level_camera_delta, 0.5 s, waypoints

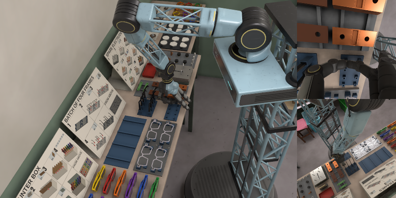R 43 1366 1323, 9 100 -3, 97 -10 -24, 0, tips 0 -11 158, 30 104 173, 0 8 159, -30 105 172. Camera 1390, -5 71 71, 100 7 0

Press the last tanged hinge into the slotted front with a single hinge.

R499483498t500505498i500504497m500493496r500504498
